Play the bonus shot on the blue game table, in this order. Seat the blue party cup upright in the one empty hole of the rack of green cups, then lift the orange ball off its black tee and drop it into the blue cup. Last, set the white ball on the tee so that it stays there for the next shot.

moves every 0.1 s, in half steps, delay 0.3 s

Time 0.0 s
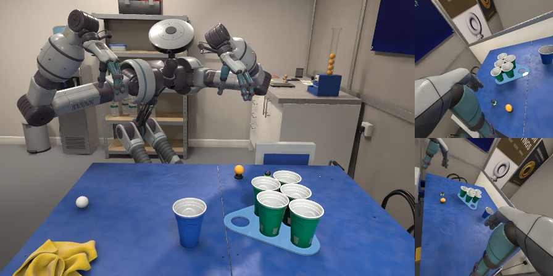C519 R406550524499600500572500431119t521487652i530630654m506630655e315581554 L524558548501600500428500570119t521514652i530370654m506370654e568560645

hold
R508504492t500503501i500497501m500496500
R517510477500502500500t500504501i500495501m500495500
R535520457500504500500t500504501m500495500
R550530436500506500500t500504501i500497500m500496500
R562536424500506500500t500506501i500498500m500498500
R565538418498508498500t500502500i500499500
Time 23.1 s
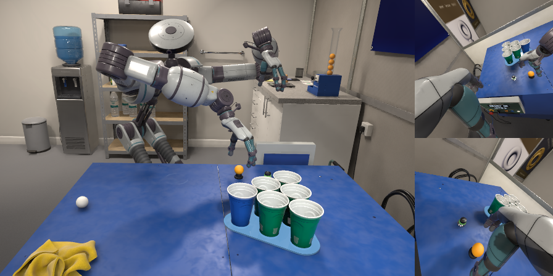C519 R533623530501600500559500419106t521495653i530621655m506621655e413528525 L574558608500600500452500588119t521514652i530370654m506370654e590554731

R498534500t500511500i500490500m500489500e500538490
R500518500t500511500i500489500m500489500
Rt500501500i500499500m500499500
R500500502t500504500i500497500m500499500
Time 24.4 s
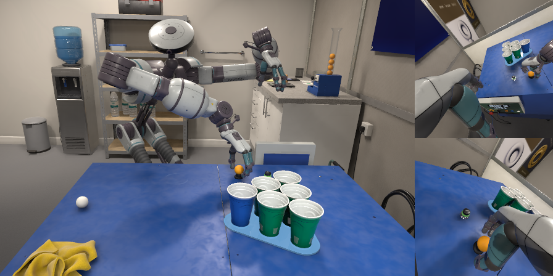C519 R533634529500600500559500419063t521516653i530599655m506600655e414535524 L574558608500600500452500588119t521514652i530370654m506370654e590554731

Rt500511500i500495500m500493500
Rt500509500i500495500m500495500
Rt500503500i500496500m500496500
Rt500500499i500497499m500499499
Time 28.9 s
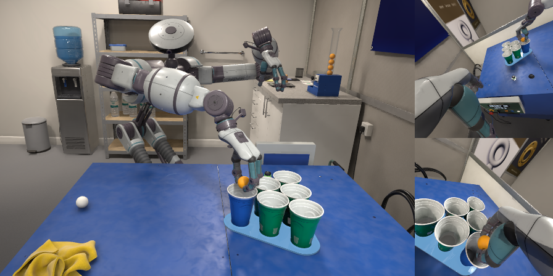C519 R527608450500600500556500417033t521530653i530584655m506583654e411536523 L574558608500600500452500588119t521514652i530370654m506370654e590554731

Rt500499500i500502500m500502500
Rt500495500i500506500m500505500
Rt500491500i500510499m500509500
Rt500489500i500511499m500512500
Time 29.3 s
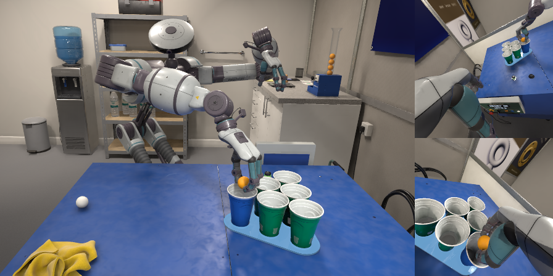C519 R527608450500600500556500417036t522529653i530585655m506584654e411536523 L574558608500600500452500588119t521514652i530370654m506370654e590554731

hold
Rt500497500
Rm500502500
hold
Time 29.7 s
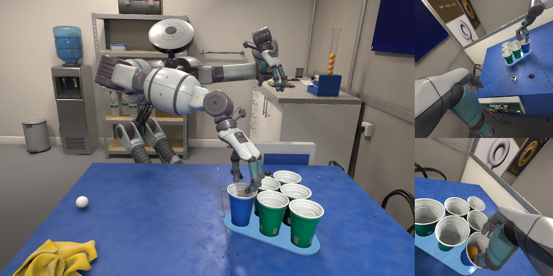C519 R527608450500600500556500417058t521518653i530597654m506596654e411536523 L574558608500600500452500588119t521514652i530370654m506370654e590554731

hold
R496490500
R490476500
R466466503
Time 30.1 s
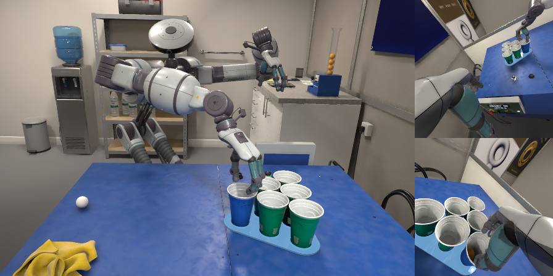C519 R527608450500600500556500417060t521518653i530598654m506598654e411536523 L574558608500600500452500588119t521514652i530370654m506370654e590554731

R434466508e424490498
R408474511
R396488511502504500500
R392498511502506500500
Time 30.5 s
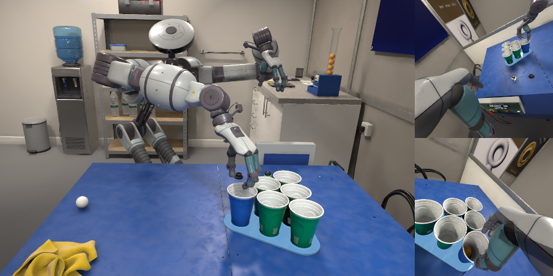C519 R520602451500600500556500417060t521518653i530598654m506598654e402534523 L575558608500600500452500588119t521514652i530370654m506370654e590554731

R392504513502506500500
R390508513502508502500
R390510513502510502500e400524515
R390512513502508502500
